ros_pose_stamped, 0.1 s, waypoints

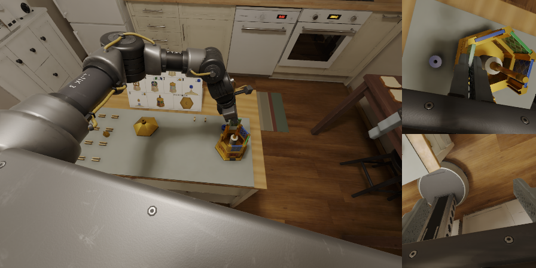R 404 -377 433, 0 0 -100, 0 -100 0, 110. L 551 -19 179, 10 -39 -91, -97 -26 0, 4. Base. Head 15 59. Camera 116 17 750, 49 13 -86, 26 -97 0
right_pose: {position: {x: 0.4035, y: -0.3775, z: 0.4330}, orientation: {x: 1.000, y: 0.000, z: 0.000, w: 0.000}}
right_gripper: {position: 0.1100}
left_pose: {position: {x: 0.5514, y: -0.0192, z: 0.1795}, orientation: {x: 0.776, y: -0.595, z: 0.164, w: 0.128}}
left_gripper: {position: 0.0039}
base: {forward: 0.0000, left: 0.0000, turn_left: 0.000}
head: {pan: 0.260, tilt: 1.033}

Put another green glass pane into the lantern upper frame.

right_pose: {position: {x: 0.4035, y: -0.3775, z: 0.4328}, orientation: {x: 1.000, y: 0.000, z: 0.000, w: 0.000}}
left_pose: {position: {x: 0.5506, y: -0.0196, z: 0.1703}, orientation: {x: 0.779, y: -0.591, z: 0.165, w: 0.128}}
left_gripper: {position: 0.0000}
base: {forward: 0.0000, left: 0.0000, turn_left: 0.001}
head: {pan: 0.258, tilt: 1.033}
